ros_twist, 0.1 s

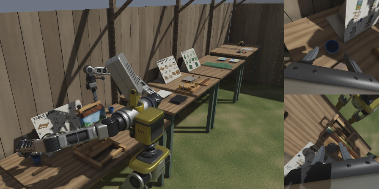R 409 -14 383, -22 -1 -98, -81 56 17, 45. L 562 423 93, 46 -45 -77, -70 -71 0, 82. Base. Camera -760 1025 1036, 55 -75 -38, -81 -59 0

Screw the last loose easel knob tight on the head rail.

right_twist: {linear: {x: -0.009, y: 0.001, z: -0.001}, angular: {x: 0.39, y: 0.00, z: 1.81}}
right_gripper: {position: 0.045}
left_twist: {linear: {x: 0.000, y: 0.000, z: 0.000}, angular: {x: 0.00, y: 0.00, z: 0.00}}
left_gripper: {position: 0.082}
cmd_vel: {linear: {x: 0.000, y: 0.000}, angular: {z: 0.00}}
